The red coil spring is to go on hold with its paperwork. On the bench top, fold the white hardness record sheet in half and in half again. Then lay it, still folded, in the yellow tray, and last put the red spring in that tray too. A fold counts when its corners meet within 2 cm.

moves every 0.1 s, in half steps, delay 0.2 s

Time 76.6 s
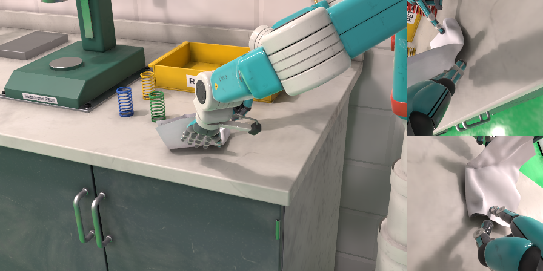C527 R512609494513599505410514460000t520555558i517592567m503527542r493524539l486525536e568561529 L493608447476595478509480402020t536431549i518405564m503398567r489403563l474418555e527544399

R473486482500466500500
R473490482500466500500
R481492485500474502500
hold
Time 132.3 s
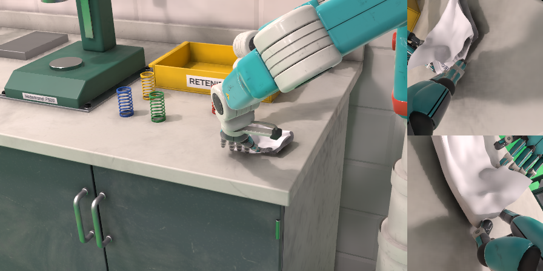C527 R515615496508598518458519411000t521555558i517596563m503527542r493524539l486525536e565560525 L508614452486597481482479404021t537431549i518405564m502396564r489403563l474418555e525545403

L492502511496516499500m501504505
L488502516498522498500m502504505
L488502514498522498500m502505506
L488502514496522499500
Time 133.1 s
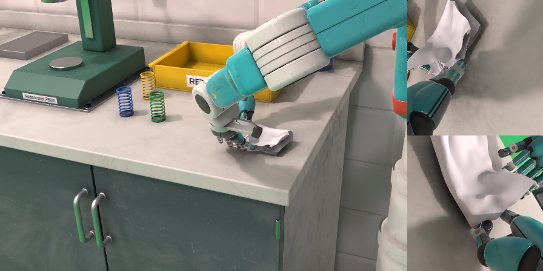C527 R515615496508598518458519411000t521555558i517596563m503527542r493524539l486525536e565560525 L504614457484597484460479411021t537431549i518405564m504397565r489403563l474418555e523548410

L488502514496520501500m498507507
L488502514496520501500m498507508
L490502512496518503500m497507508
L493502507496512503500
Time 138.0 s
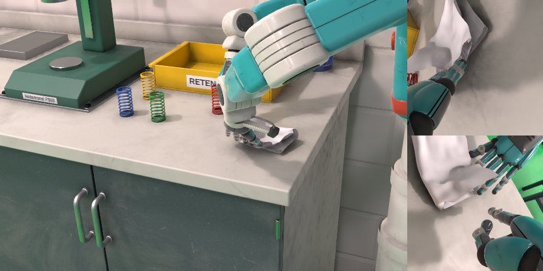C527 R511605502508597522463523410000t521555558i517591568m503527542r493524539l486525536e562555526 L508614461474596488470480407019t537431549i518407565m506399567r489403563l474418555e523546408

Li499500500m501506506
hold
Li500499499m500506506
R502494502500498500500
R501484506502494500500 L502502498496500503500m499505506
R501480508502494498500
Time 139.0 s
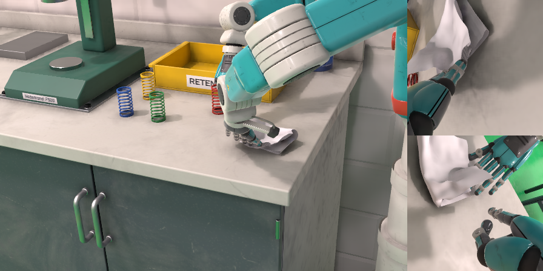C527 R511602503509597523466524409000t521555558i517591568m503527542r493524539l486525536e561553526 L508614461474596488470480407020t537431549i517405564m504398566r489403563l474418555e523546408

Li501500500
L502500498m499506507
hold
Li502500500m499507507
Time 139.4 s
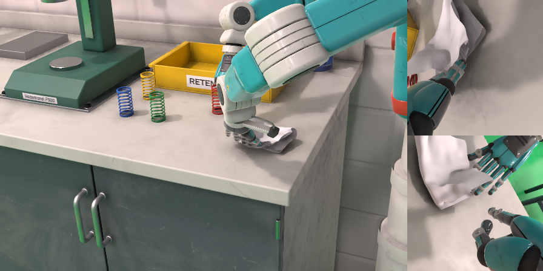C527 R511602503509597522466524409000t521555558i517591568m503527542r493524539l486525536e561553526 L508614461474596487469479407020t537431549i517405564m503398566r489403563l474418555e523546408

hold
Li501500500
hold
hold
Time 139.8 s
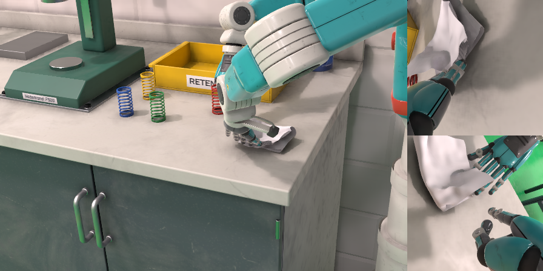C527 R511602503509597522466524409000t521555558i517591568m503527542r493524539l486525536e561553526 L508614461474596487469479407020t537431549i518405564m502399567r489403563l474418555e523546408

Lm501506507
hold
Lm501507507
L502502500498500502500i500500501m501509508
L502504500499502504500
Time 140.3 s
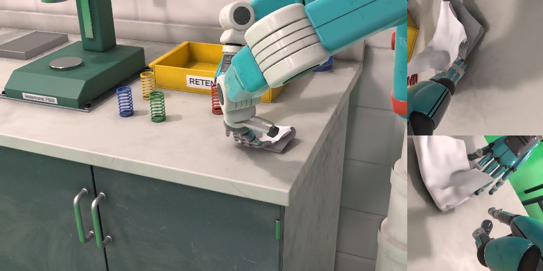C527 R511602503509597523466524409000t521555558i517591568m503527542r493524539l486525536e561553526 L508614461474596487470479407020t537431549i518405564m502398567r489403563l474418555e523546408

L502506498499502506500m502506506
L502506498499502506500m502507506
L498506498497508505500i500501500
L490504502496520503500i500501500m503507507
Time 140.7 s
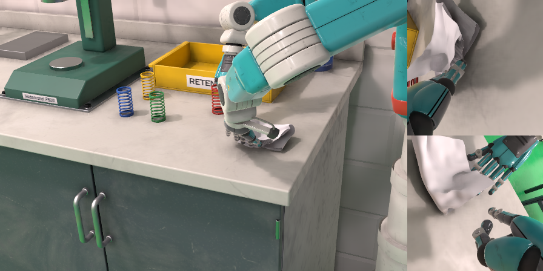C527 R511602503509597523466524409000t521555558i517591568m503527542r493524539l486525536e561553526 L508614461471595489469480407020t537431549i518404563m501398566r489403563l474418555e523546407

L487504504496526503500i500502502
L487504506496528503500i501503503m504508508
L487504506496530503500m504508508
L487504506496530501500i501503504m505508508
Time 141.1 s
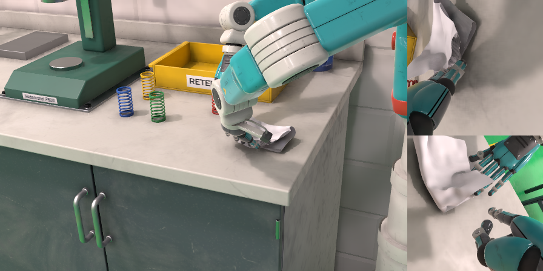C527 R511603503509597522466524409000t521555558i517591568m503527542r493524539l486525536e561553526 L506615461469595494457480412021t537431549i517404562m501398565r489403563l474418555e523546410

L487504506496530501500
L487502504496530503500m505508509
L487502504496530503500m506508509
L487504504496530503500i501503504m506509509
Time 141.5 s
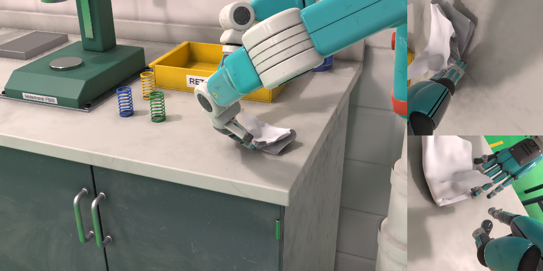C527 R511603503509597522466524409000t521555558i517591568m503527542r493524539l486525536e561553526 L502615463469595501437480425020t537431549i517404563m501398566r489403563l474418555e522548413

L490504504496522503500m506509510
Lm506510510
Li501505505m506510510
Li501505505m506511511
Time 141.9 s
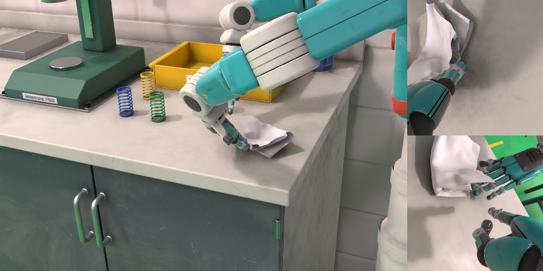C527 R511603503509597522466524409000t521555558i517591568m503527542r493524539l486525536e561553526 L500615464469595506427481434021t537431549i517404563m502397566r489403563l474418555e522550416

Lm506510510
Li501503503m506511510
Lm505512511
Lm505512510
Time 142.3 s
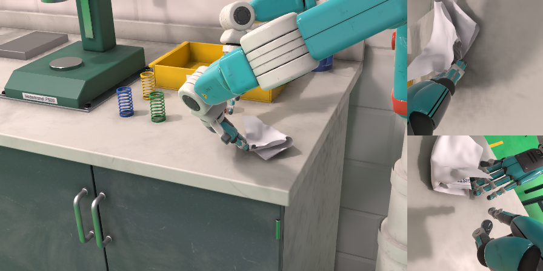C527 R511602503509597522466524409000t521555558i517591568m503527542r493524539l486525536e561553526 L500614464470595506427481434020t537431549i518406564m503398567r489403563l474418555e522550416

Lm505510509
Li501502502
hold
Lm505510509
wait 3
R510508498496488503500 Lm504511510
R516518499492476503500
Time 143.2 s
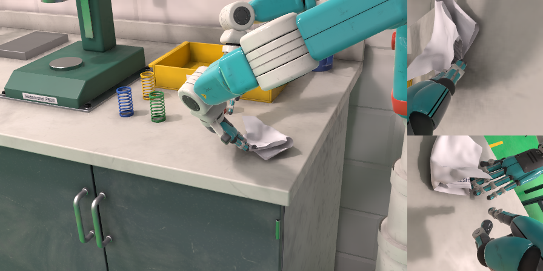C527 R511602503509597522466524409000t521555558i517591568m503527542r493524539l486525536e561553526 L500614464470595506427481434020t537431549i518405564m503398567r489403563l474418555e522550416

R520522501490472502500
R520520499490472502500 Li500502502
R520520499492470501500
R520522499492470501500 Lm504511510
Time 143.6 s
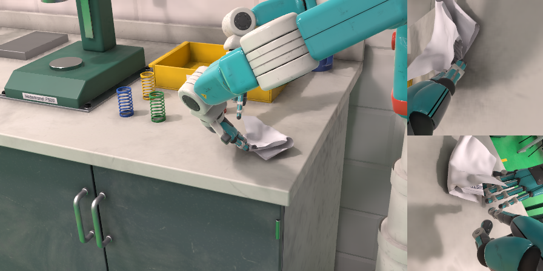C527 R514607503503599517486517402000t521555558i517591568m503527542r493524539l486525536e562556525 L500614464470595506427481435019t537431549i518406564m503399567r489403563l474418555e522550416

R520522499490472502500 Li500502503
R518520499490474502500 Li500502502
R512512500494482501500
Li500501502
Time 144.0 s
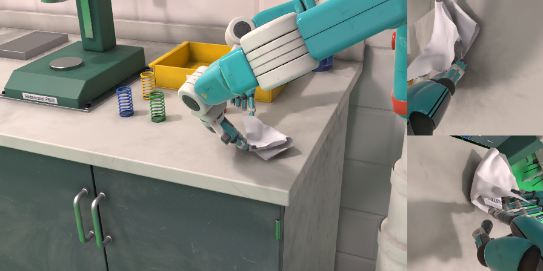C527 R517612503500599511504511401000t521555558i517591568m503527542r493524539l486525536e563559523 L500614464469595506427481435019t537431549i518406564m503399567r489403563l474418555e522550416

R504498499
Lm504511510
Li501501501
hold
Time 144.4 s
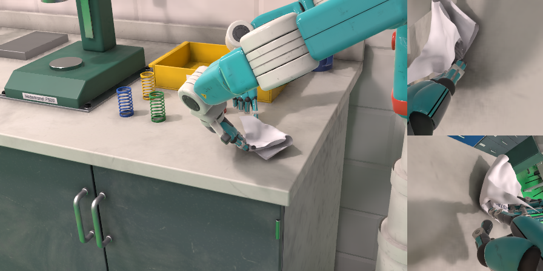C527 R517612502499599510507510401000t521555558i517591568m503527542r493524539l486525536e562559523 L500614464470595506427481435019t537431549i517405564m503399567r489403563l474418555e522550416

hold
hold
hold
hold
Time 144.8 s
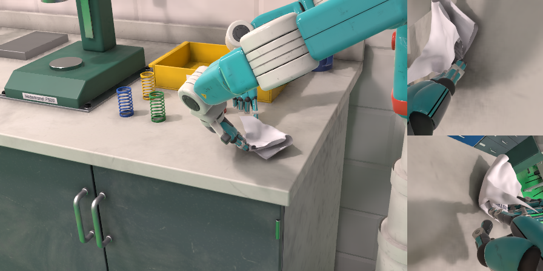C527 R517612503499599510507510401000t521555558i517591568m503527542r493524539l486525536e563559523 L500614464470595506427481435019t537431549i518405564m503399567r489403563l474418555e522550416

hold
hold
Li501501501
hold
hold
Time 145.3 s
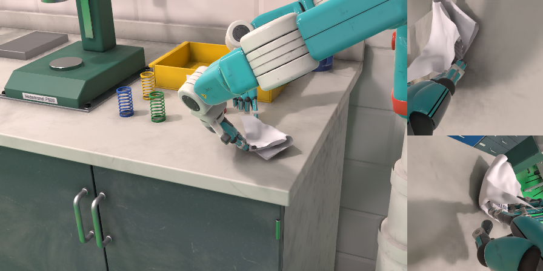C527 R517612503499599510507510401000t521555558i517591568m503527542r493524539l486525536e563559523 L500614464470595506427481435019t537431549i518405564m503399567r489403563l474418555e522550416

hold
Lm503511510
R504502497
R505508493500496502500
R507510491500494502500 Li501501501
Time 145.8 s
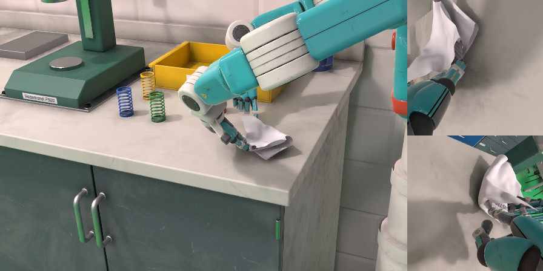C527 R517612502499599510507510401000t521555558i517591568m503527542r493524539l486525536e562559523 L500614464470595506427481435020t537431549i518405564m503399567r489403563l474418555e522550416

R508510489500492500500
R508508485500492500500
R507504483500490500500
R509500482500488500500
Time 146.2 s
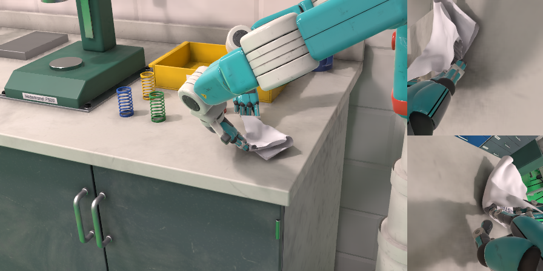C527 R518615500498599510513511401000t521555558i517591568m503527542r493524539l486525536e562560521 L500614464470595506427481435020t537431549i517405564m503399567r489403563l474418555e522550416

R509498482500488500500 Lm503511511
R508498487500488500500
R510498496500490500500
R511498502500490500500 Li501501500m503513512
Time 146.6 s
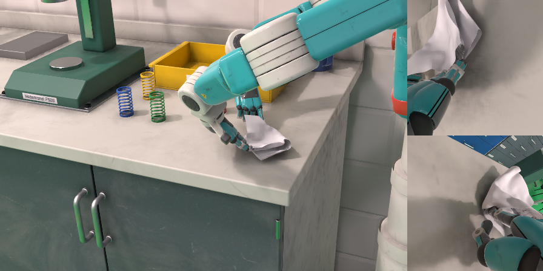C527 R519615496497599510522510403000t521555558i517591568m503527542r493524539l486525536e561560519 L500614464470595506427481435020t537431549i517406564m503398567r489403563l474418555e522550416

R513498506500490500500 Lm503514512
R511498504
R507498503500498500500 Lm504513512
R504498501 Lm504511510
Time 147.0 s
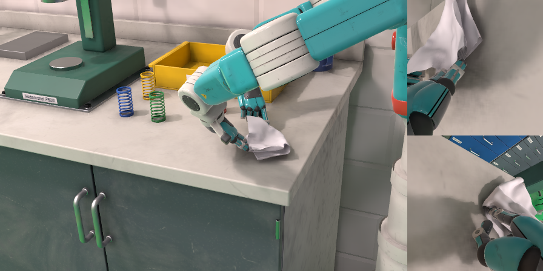C527 R520615497497599510527510404000t521555558i517591568m503527542r493524539l486525536e562560520 L500614464470595506427481435019t537431549i517406564m503399567r489403563l474418555e522550416

Li501500501
Lm504513511
Lm504512510
Li501502502m504511510
Li501501502m504511510
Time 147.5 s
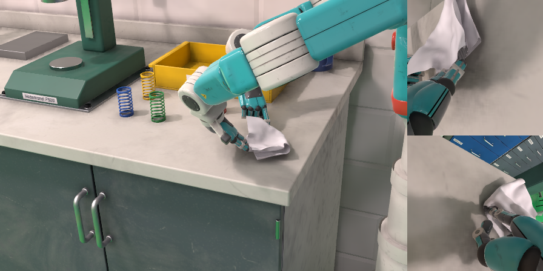C527 R520615498497599510527510404000t521555558i517591568m503527542r493524539l486525536e562560520 L500614464470595506427481435020t537431549i518405564m503399567r489403563l474418555e522550416

hold
hold
Li501502503m504512511
R504498499502500502500 Li500503503
R504500501504502501500
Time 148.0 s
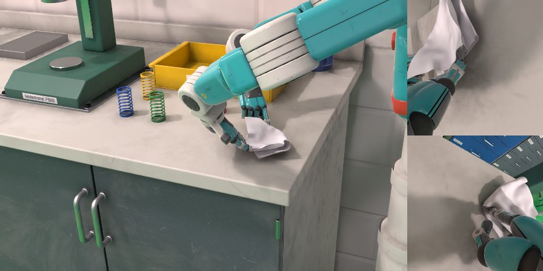C527 R520615497497599510527510404000t521555558i517591568m503527542r493524539l486525536e562560520 L500614464470595506427481435020t537431549i518405564m503399567r489403563l474418555e522550416

R505504503507504503500 Li501502502
R505506503509504503500 Li501500500
R505506503509504503500 Li501501500
R504504501 Li501501500
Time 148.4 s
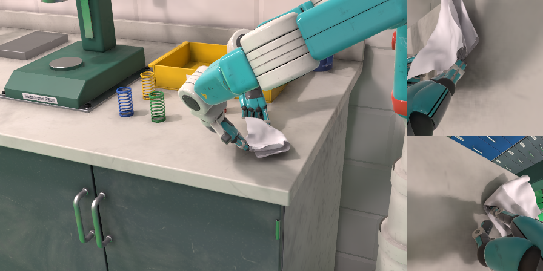C527 R521616498496599514524515404000t521555558i517595564m503527542r493524539l486525536e562560521 L500614464470595506427481435019t537431549i518405564m503399567r489403563l474418555e522550416

L502502498
L499492496
L495482495499500506500i500501501
R504504499504500501500 L488474490508502515500
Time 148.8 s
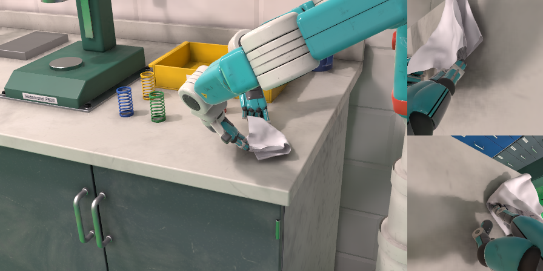C527 R521616498496599515524516404000t521555558i517595563m503527542r493524539l486525536e563561521 L500613464469595506427480435017t537431549i519406564m505403572r489403563l474418555e522549415

L484470486520502523500i499500501m501505504
L483470484527502528500m498493494
L483472484529502528500i500499500m497490491e514490459
L484474486529502528500i500499499m497491491
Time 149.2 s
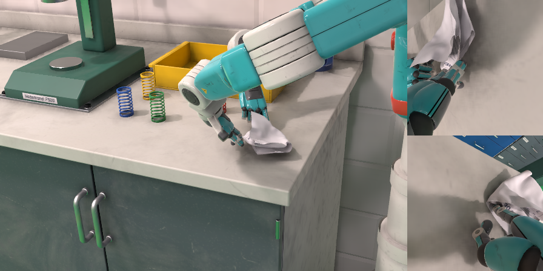C527 R521616498495599516524516404000t521555558i517596563m503527542r493524539l486525536e563561522 L496608462457588517429478433014t537431549i518406565m506408576r489403563l474418555e524547408

L484478488525502526500
L491486493515502516500m499498498
hold
L504498501500500502500
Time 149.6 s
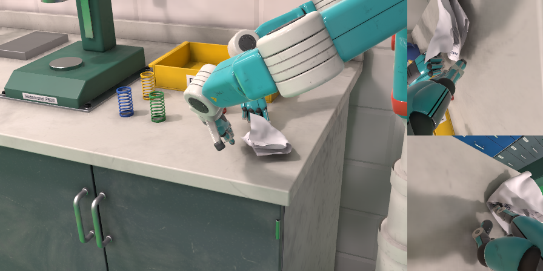C527 R521616498495599516524516404000t521555558i517596563m503527542r493524539l486525536e563561522 L492604460443576532432478430019t537431549i518405564m503399567r489403563l474418555e527547401

L504498501
hold
hold
hold
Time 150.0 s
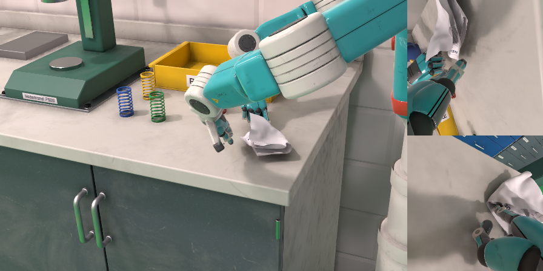C527 R521616498495599516524516404000t521555558i517596563m503527542r493524539l486525536e563561522 L492603460443575532432478430019t537431549i518405564m503399567r489403563l474418555e527546401

hold
L505498503
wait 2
L504500501498500498500
L505502505488504490500
L504502512477510483500
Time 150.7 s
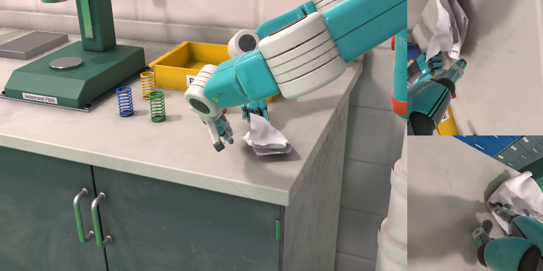C527 R521616498495599516524516404000t521555558i517596563m503527542r493524539l486525536e563561522 L492604460444577531431478431019t537431549i518405564m503399567r489403563l474418555e527546401

L504504513470512480500
L504506513468512479500
L505504515470512478500
L507504515470512478500
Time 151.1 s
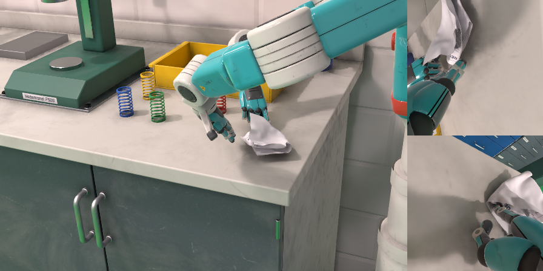C527 R521616498495599516524516404000t521555558i517596563m503527542r493524539l486525536e563561522 L493605462456588520423476440019t537431549i518405564m503399567r489403563l474418555e522546410

L506506513468512479500
L507506515470512478500
L513506518475510482500
L523508519482508489500
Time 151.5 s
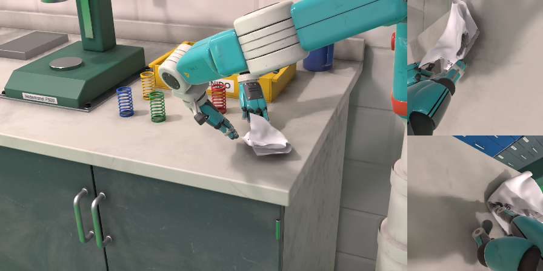C527 R521616498495599516524516404000t521555558i517596562m503527542r493524539l486525536e563561522 L494607465474597501414478454019t537431549i518405564m503399567r489403563l474418555e519547424

L529512518
L531514517500504500500
L527514514504504501500
R504502499 L518514509506504501500
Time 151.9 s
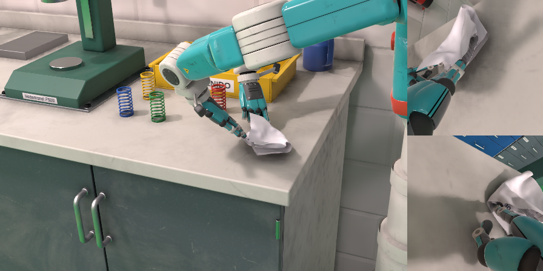C527 R521616498495599516524516404000t521555558i517596562m503527542r493524539l486525536e563561522 L499610469477597497412478459019t537431549i518405564m503399567r489403563l474418555e520548429

L513514506507504503500
L511514504505504503500
L509514503502504502500
L509514503
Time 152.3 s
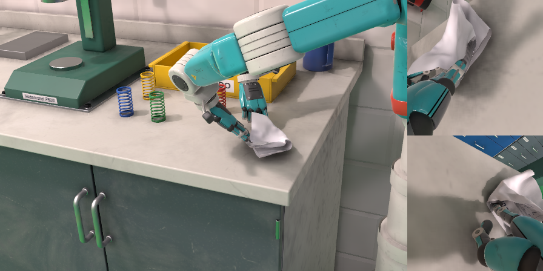C527 R521616498495599516524516404000t521555558i517596562m503527542r493524539l486525536e563561522 L501613471476597501411478460019t537431549i518405564m503399567r489403563l474418555e520550429

L508510501
L506508499
Lm502503503
Lm503504504
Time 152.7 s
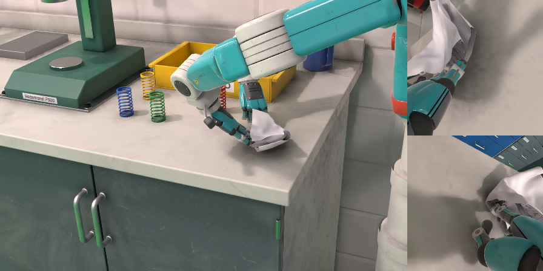C527 R521616498495599516524516404000t521555558i519596562m503527542r493524539l486525536e563561522 L501614471477597503410480461021t537431549i517404563m501396564r489403563l474418555e521552430

Lm503504505
R504500499502500500500 Li501502502m503505506
R506498497500500500500 Lm503505507
R509496494498500500500 Lm504506508
R511494494498502500500 Li501502502m504507508
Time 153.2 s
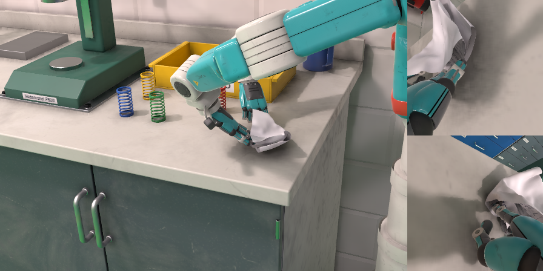C527 R521615498496599515524515404000t521555558i519595564m503527542r493524539l486525536e563561522 L501615471477597503410480461021t537431549i518405563m501396564r489403563l474418555e521552430

R512494496498502500500
R512496500 Lm504508509
R514498500498502498500 Lm504508509
R514498502 L502504498m504509510
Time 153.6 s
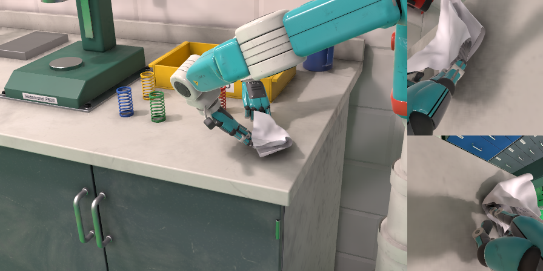C527 R523615497496599513523514404000t521555558i517592568m503527542r493524539l486525536e565561524 L501614471478597503410480461021t537431549i518406564m502396564r489403563l474418555e521552430

R514498502500502500500 Li500501502m504510510
R514498502500502500500
R514500502498502500500e506496509 Lm504511511
R512500502498504500500 Lm504511511
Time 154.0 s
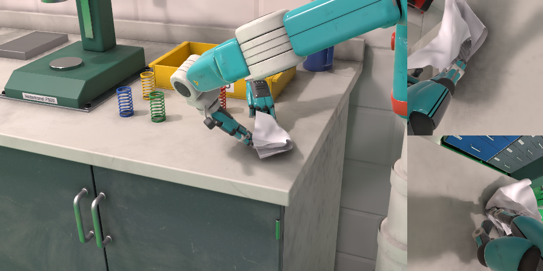C527 R525615498497599513522513403000t521555558i516591568m503527542r493524539l486525536e567562526 L501614471478597503410480461021t537431549i518405564m502397564r489403563l474418555e521552430

R511498502 Li499501501m504512512
R508498501
Lm504513512
Li499501500m505513512
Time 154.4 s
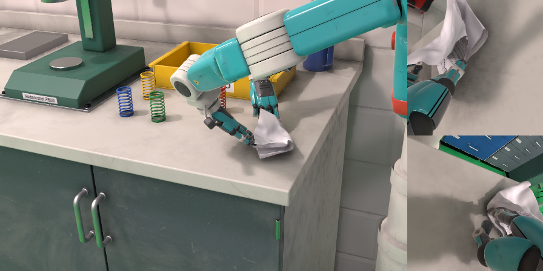C527 R527615498497599512520512403000t521555558i516592568m503527542r493524539l486525536e568561528 L502614471478597503410481461020t537431549i518406564m502397565r489403563l474418555e521552430

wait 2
Lm505513512
R502500498 Li500500501m505513513
hold
R502498498 Li500499500m505514513
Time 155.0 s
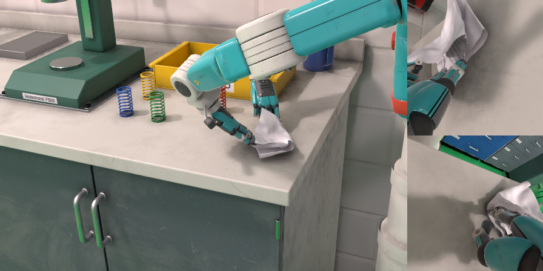C527 R527615498497599512520512403000t521555558i516592568m503527542r493524539l486525536e568561528 L502614471478597503410481461020t537431549i517406564m503397565r489403563l474418555e521552430

Lm505516514
hold
hold
R506500497 Lm504516514
R508500499500502500500 Lm504517514
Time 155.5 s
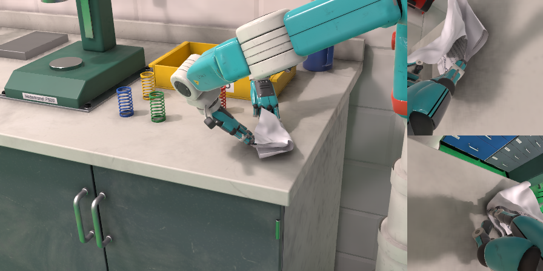C527 R526615498497599512520512403000t521555558i516592568m503527542r493524539l486525536e568561528 L502614471478597503410481461020t537431549i517405564m503397565r489403563l474418555e521552430

R510498498500504500500 Lm504517515
R510498500
R512498498500502500500 Lm504518515
R510500498500502500500
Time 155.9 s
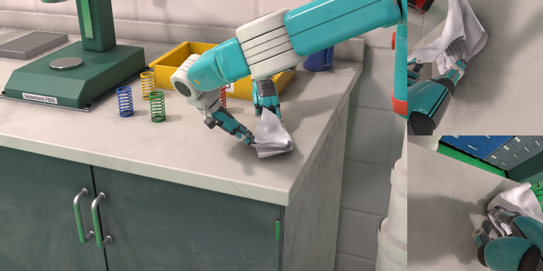C527 R528615498497599512518512402000t521555558i515592568m503527542r493524539l486525536e569561529 L502614471478597503410481461020t537431549i517405564m503397566r489403563l474418555e521552430

R508500499500502500500
hold
Lm505519515
hold
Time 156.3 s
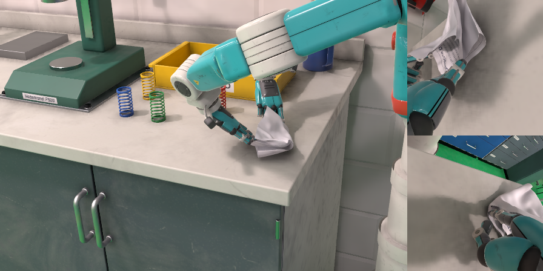C527 R529615498498599512517512402000t521555558i514591568m503527542r493524539l486525536e570562530 L502614472478598503410481461020t537431549i517405564m503398566r489403563l474418555e521552430

hold
R502500500504502501500 Lm504519515
R500504502506504501500 Lm504520515
R501506504506504501500 Lm504520516
R503506504508504501500
R502506502
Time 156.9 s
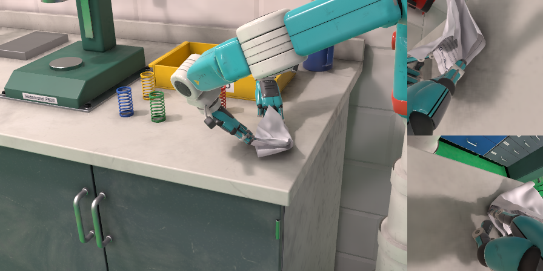C527 R529615499497599514515514402000t521555558i516593566m503527542r493524539l486525536e570561530 L502614472478598503410481461020t537431549i517405564m503398566r489403563l474418555e521552430

hold
L499500496
L497492496m504520516
L491480495e494482501
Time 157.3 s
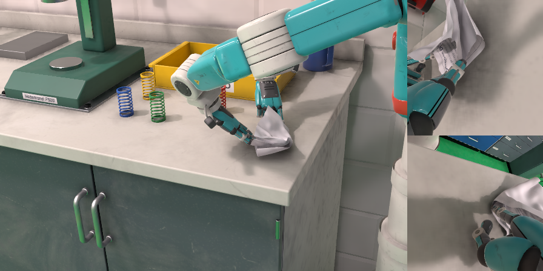C527 R529616499497599516513516402000t521555558i516595563m503527542r493524539l486525536e570561530 L502614472478598503410481461020t537431549i517405564m503398567r489403563l474418555e521552430

L483472493m501517511e492478503
L474468490m501512506
L470468491m497492494
L472470490m497485491
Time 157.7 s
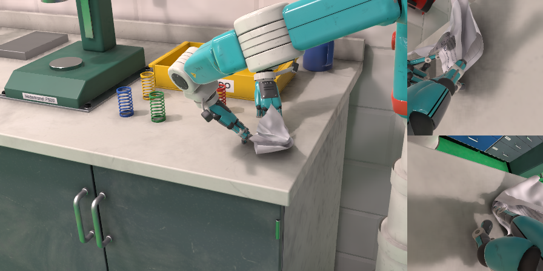C527 R528616499498599516513516402000t521555558i516596563m503527542r493524539l486525536e570561530 L499610471476597502410479461010t537431549i517405564m507417582r489403563l474418555e519548430

L476474492m496486491
L487482494m498493494
L497492496m499496496
Lm500496495
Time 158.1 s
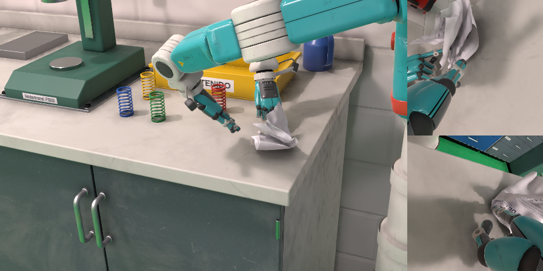C527 R528616499497599516513516402000t521555558i516596563m503527542r493524539l486525536e570561530 L492604469476597502410479461017t537431549i517405564m503403572r489403563l474418555e519546432

Lm500496496
hold
Lm500499499
hold
